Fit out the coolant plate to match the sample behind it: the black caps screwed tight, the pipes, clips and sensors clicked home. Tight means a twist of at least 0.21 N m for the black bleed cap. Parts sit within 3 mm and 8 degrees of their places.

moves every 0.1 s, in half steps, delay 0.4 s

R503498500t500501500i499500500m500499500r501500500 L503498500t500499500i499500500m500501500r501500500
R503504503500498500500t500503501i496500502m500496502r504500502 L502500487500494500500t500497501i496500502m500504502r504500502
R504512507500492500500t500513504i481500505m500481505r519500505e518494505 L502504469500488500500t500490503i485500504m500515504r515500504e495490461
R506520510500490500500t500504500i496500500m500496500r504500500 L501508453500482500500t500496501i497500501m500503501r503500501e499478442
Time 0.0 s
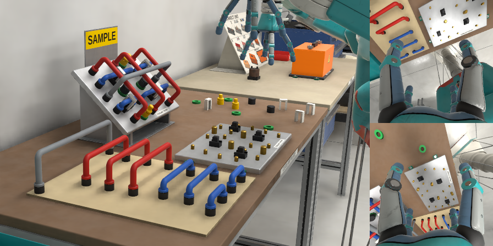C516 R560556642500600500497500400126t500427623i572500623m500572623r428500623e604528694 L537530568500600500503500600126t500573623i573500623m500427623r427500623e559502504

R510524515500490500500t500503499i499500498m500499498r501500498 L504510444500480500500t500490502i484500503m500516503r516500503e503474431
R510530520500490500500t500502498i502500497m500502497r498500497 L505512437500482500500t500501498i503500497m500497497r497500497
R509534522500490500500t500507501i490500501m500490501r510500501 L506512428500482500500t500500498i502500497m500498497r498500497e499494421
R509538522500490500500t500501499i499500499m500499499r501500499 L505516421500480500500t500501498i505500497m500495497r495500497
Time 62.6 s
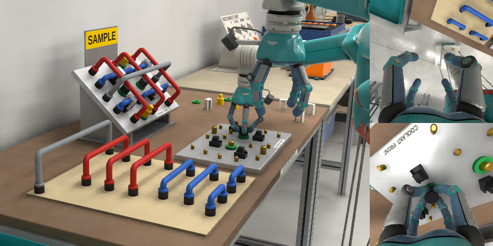C516 R545606625500600500402500520020t500485622i515500622m500519622r482500623e588560683 L538551480500600501432500573070t500542623i541500623m500459623r459500623e583509424

R501502501500528500500t499516491i478504487m494469479r532504479
R501502501500526500500t499516491i478505487m494469479r532504479
R501502501500526500500t498516491i478505487m494469479r532504479
R501502501500526500500t498516491i478505487m494469479r532504479
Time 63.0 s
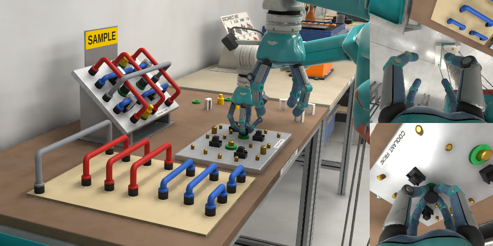C516 R545606625500600500408500539020t500485622i515500622m500519622r482500623e588561683 L538551480500600501432500573070t500542623i541500623m500459623r459500623e583509424

R501500501500528500500t498516491i478505487m494469479r532504479
R501502501500528500500t498516491i478505487m494469479r532504479
R501502501500526500500t498516491i479505487m494469479r532504479
R501500501500526500500t498516491i479505487m494469479r532504479
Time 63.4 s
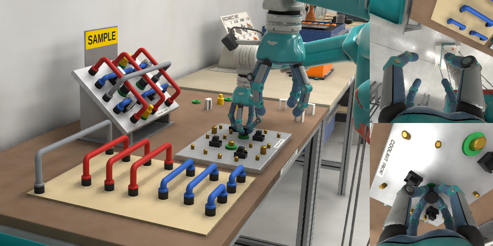C516 R545606625500600500418500557020t500485622i515500622m500519622r482500623e588562682 L538551480500600501432500573070t500542623i541500623m500459623r459500623e583509424

R501502501500526500500t498516491i479505487m494469479r532504479
R501502501500528500500t498516491i479505488m494469479r532504479
R501502501500528500500t498516491i479505488m493469479r532504479
R501500501500526500500t498516491i479505488m493469479r532504479
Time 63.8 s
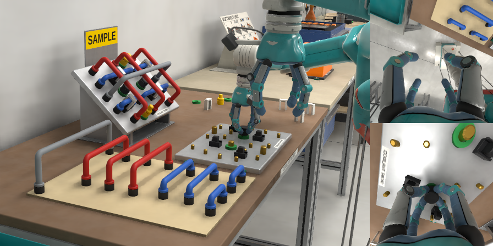C516 R544606625500600500431500572020t500485622i515500622m500519622r482500623e588563682 L538551480500600501432500573070t500542623i541500623m500459623r459500623e583509424

R501502501500526500500t498515491i479505488m493469479r532504479
R501502501500528500500t498515491i479505488m493469479r532504479
R501502501500528500500t498515491i479505488m493469479r532505479
R501502501500526500500t498515491i479505488m493469479r532505479
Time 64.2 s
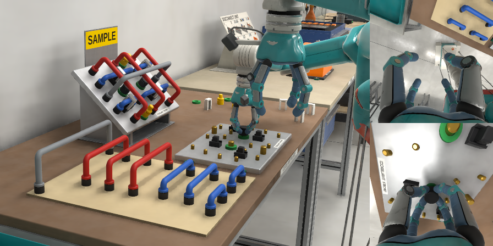C516 R544606625500600500447500585020t500485622i515500622m500519622r482500623e588564682 L538551480500600501432500573070t500542623i541500623m500459623r459500623e583509424

R501500501500526500500t498515492i479505488m493469479r532505479
R501502501500526500500t498515492i479505488m493469479r532505479
R501502501501526501500t498515492i479505488m493469479r532505479
R501502501501528501500t498515491i480505488m493469479r532505479
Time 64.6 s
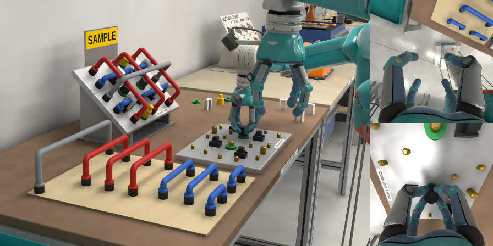C516 R544606625500600500465500594020t500485622i515500622m500519622r482500623e588565681 L538551480500600501432500573070t500542623i541500623m500459623r459500623e583509424

R501500501500528500500t498515491i480505488m493469479r532505479
R501502501500526500500t498515491i480505488m493469479r532505479
R501502501500526500500t498515492i480506488m493469479r532505479
R501502501500526500500t498515492i480506489m493469479r532505479
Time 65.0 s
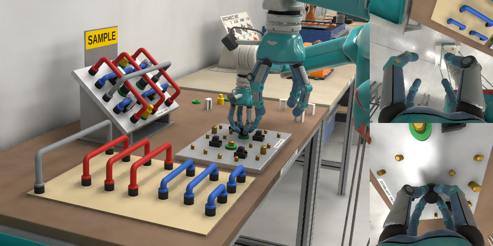C516 R544606625500600500483500599020t500485622i515500622m500519622r482500623e588566681 L538551480500600501432500573070t500542623i541500623m500459623r459500623e583509424

R501502501500528500500t498515492i480506489m493469479r532505479
R501500501500528500500t498515492i480506489m493469479r532505479
R501502501500524500500t498515492i480506489m493469479r532505479
R501502501500516500500t498515492i480506489m493469479r532505479
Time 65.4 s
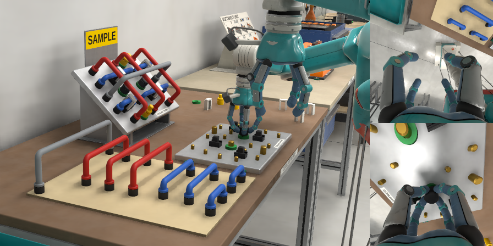C516 R544606625500600500503500600020t500485622i515500622m500519622r482500623e589567680 L538551480500600501432500573070t500542623i541500623m500459623r459500623e583509424

Rt498515492i480506489m493469479r532505479
Rt498515492i480506489m493469479r532505479
Rt498515492i480506489m493469479r532505479
R503500500t499511494i485504492m497475485r525504485
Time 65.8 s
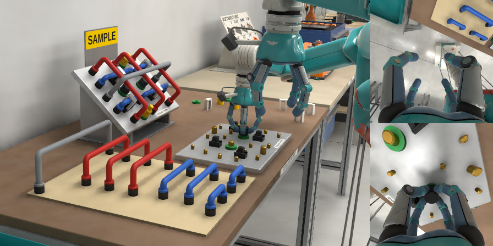C516 R544606625500600500520500598020t500485622i515500622m500519622r482500623e589568680 L538551480500600501432500573070t500542623i541500623m500459623r459500623e583509424

R504496504t500504498i495502498m498491496r509502496
R505494506t500499500i501500500m500501500r499500500e504484510
R505494506t500498500i502500500m500502500r498500500
R505494506t500498500i502500500m500503500r497500500
Rt500497500i503500500m500504500r497500500
Rt500494500i507500500m500506501r495500500
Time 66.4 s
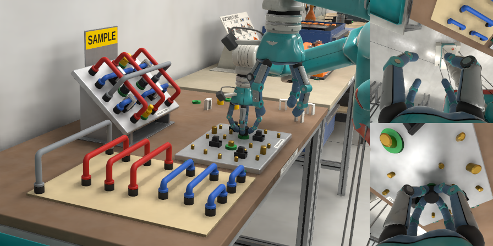C516 R544606626500600499523501597021t500484622i516500622m500519622r481500623e589568680 L538551480500600501432500573070t500542623i541500623m500459623r459500623e583509424

Rt500494499m500503500r496500500
Rt500494499i505500500m500502500
R500496500501488501500t500498500r499500500
R500496500501450501500
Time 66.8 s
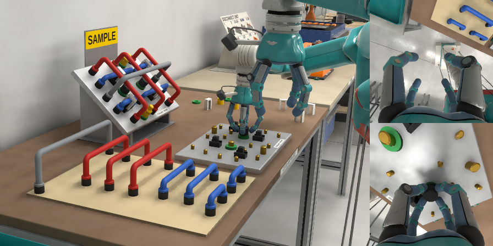C516 R544605626500600500523500597030t500479623i520500623m500523622r478500623e589566681 L538551480500600501432500573070t500542623i541500623m500459623r459500623e583509424

R503496500500412500500
R503496500500396500500
R500496500499392501500
R501498499500392500500
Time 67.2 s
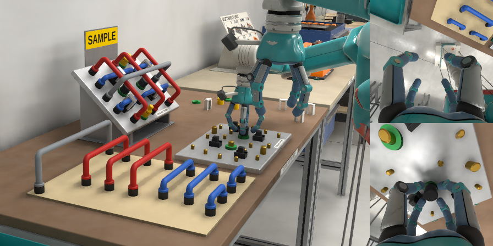C516 R544605626500600500516500599038t500473623i526500623m500525623r474500623e589566682 L538551480500600501432500573070t500542623i541500623m500459623r459500623e583509424

R503498500500392500500
R501496499500390500500
R500496500500392500500
R500496500500392500500
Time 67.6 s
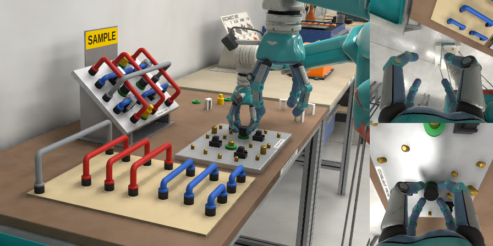C516 R544605626499600499443500582038t500474623i526500623m500525623r474500623e589562683 L538551480500600501432500573070t500542623i541500623m500459623r459500623e583509424

R500496500500392500500
R501496499500392500500
R501496499500392500500
R503496500499392501500
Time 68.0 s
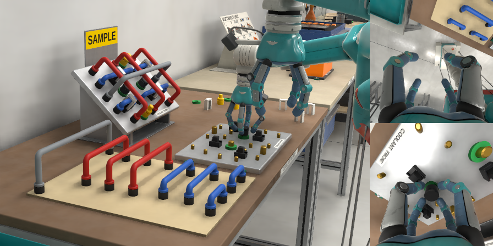C516 R544605626500600500401500516038t500474623i526500623m500525623r474500623e588559684 L538551480500600501432500573070t500542623i541500623m500459623r459500623e583509424

R501496501499390501500
R501496501500390500500
R501496499500392500500
R501496499500392500500
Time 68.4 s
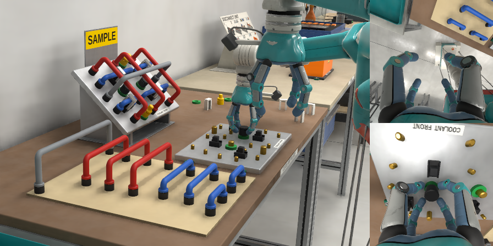C516 R544605626500600499419500441038t500474623i526500623m500525623r474500623e588556684 L538551480500600501432500573070t500542623i541500623m500459623r459500623e583509424

R501496499501390501500
R503496500501390501500
R503498500500392500500
R501498501500392500500
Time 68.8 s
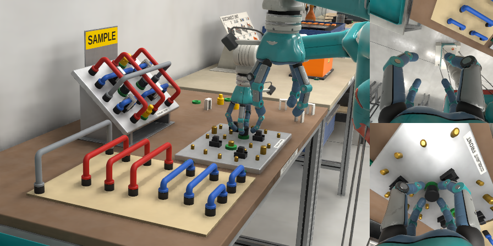C516 R544605626501600499487499401038t500474623i526500623m500525623r474500623e588554684 L538551480500600501432500573070t500542623i541500623m500459623r459500623e583509424

R500496500499392501500
R500496500499392501500
R503498500500390500500
R503498500500390500500
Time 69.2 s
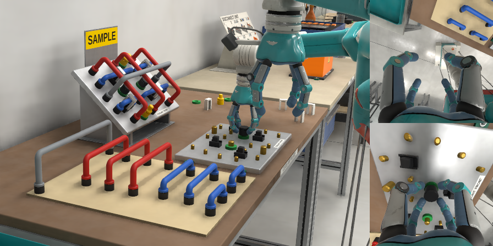C516 R544605626501600500554500416038t500474623i526500623m500525623r474500623e587553685 L538551480500600501432500573070t500542623i541500623m500459623r459500623e583509424

R501496499500392500500
R501494499501392501500
R501496501499400501500
R501498501499432501500
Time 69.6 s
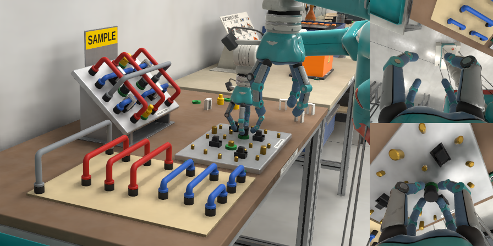C516 R544606626501600500600499491038t500474623i526500623m500525623r474500623e587550685 L538551480500600501432500573070t500542623i541500623m500459623r459500623e583509424

R500498500500468500500
hold
R500496500500498500500
hold
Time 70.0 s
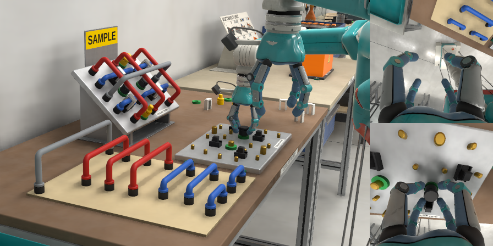C516 R544605626500600500583500555038t500474623i526500623m500525623r474500623e587549685 L538551480500600501432500573070t500542623i541500623m500459623r459500623e583509424

R503496500
Rt500505500i496500500m500496500r505500500
R501494499
R501492499t500505500i496500500r505500500
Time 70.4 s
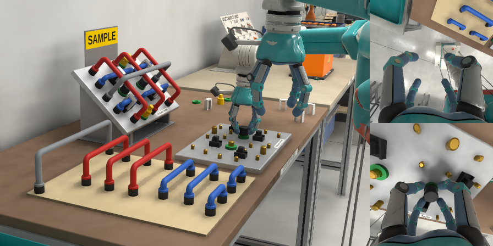C516 R544605626500600500575500567038t500474623i526500623m500525623r474500623e587549685 L538551480500600501432500573070t500542623i541500623m500459623r459500623e583509424

Rt500505500i495500500m500496500r505500500
Rt500505500m500496500r505500500
Rt500505500i495500500r505500500
Rt500499499i498500500r500500499
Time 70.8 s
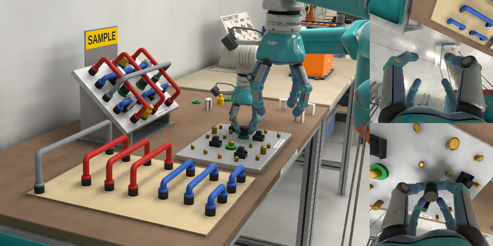C516 R544605626500600500575500567032t500477623i524500623m500523623r477500623e587549685 L538551480500600501432500573070t500542623i541500623m500459623r459500623e583509424

R503498500500502500500t500509495i487500494m500488494r514500493
R503500500500512500500t500517490i477500486m500477487r525500485
R501500499500522500500t500523487i470500480m500471481r532500479
R501500499500526500500r530500480
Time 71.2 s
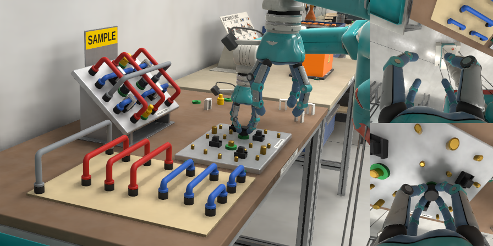C516 R544605626500600500575500567026t500481624i520500624m500520623r480500624e586549685 L538551480500600501432500573070t500542623i541500623m500459623r459500623e583509424

R503498500500526500500m500473483r529500481
R503500500500526500500t500520488i472500482
R503502500500528500500
R503502500500528500500
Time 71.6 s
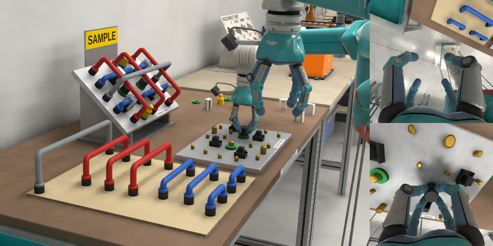C516 R544606626500600500583500556021t500483622i518500622m500518622r483500622e586550685 L538551480500600501432500573070t500542623i541500623m500459623r459500623e583509424

R503502500500526500500
R503502500501526499500
R503502500501528499500
R503502500500528500500
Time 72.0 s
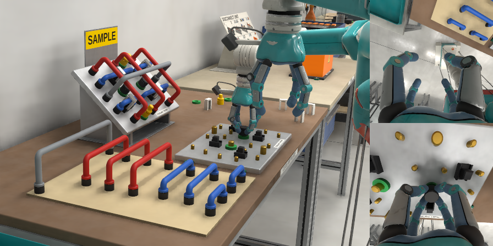C516 R544606626500600500592500538021t500483622i517500622m500517621r483500622e587550685 L538551480500600501432500573070t500542623i541500623m500459623r459500623e583509424

R503502500500526500500
R503502500500526500500
R503502500501526499500
R503500500501528499500
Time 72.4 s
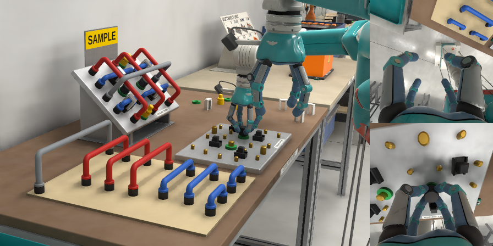C516 R544606626500600500598500522021t500483622i517500622m500517621r483500622e587551685 L538551480500600501432500573070t500542623i541500623m500459623r459500623e583509424

R503500500500528500500
R503502500500526500500
R503502500500526500500
R503502500500528500500
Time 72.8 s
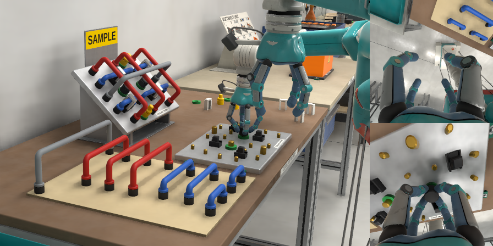C516 R544606626500600500600500499021t500483622i517500622m500517621r483500622e587551684 L538551480500600501432500573070t500542623i541500623m500459623r459500623e583509424

R503500500500528500500
R503502500501526499500
R503502500500526497500
R503502500499528499500
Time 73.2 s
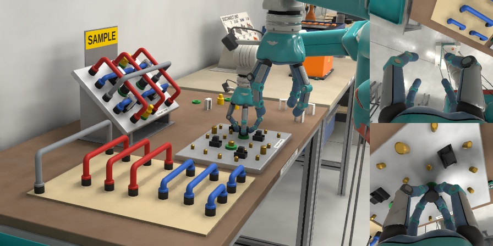C516 R544606626499600500598501480021t500483622i517500622m500517621r483500622e587552685 L538551480500600501432500573070t500542623i541500623m500459623r459500623e583509424

R503500500500528500500
R503502500500526500500
R503502500500526500500
R503500500500526500500
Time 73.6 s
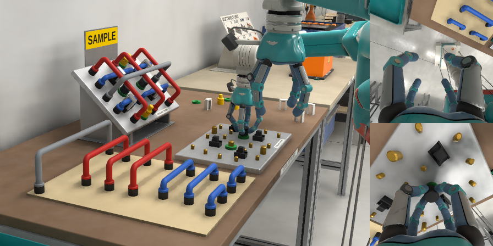C516 R544606626500600500593500463021t500483622i517500622m500517621r483500622e587552684 L538551480500600501432500573070t500542623i541500623m500459623r459500623e583509424

R503500500501526499500
R503502500501528499500
R503502500500528500500
R503500500499526499500
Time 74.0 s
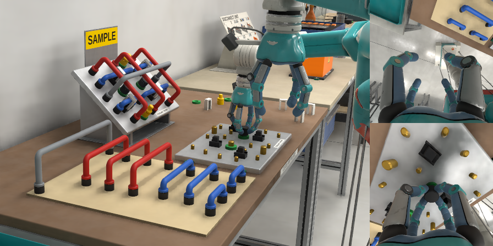C516 R544606626499600500582500443021t500483622i517500622m500517621r483500622e587553685 L538551480500600501432500573070t500542623i541500623m500459623r459500623e583509424

R503502500499526499500
R503502500500528500500
R503502500500528500500i472499482r528499483
R503502500501526499500
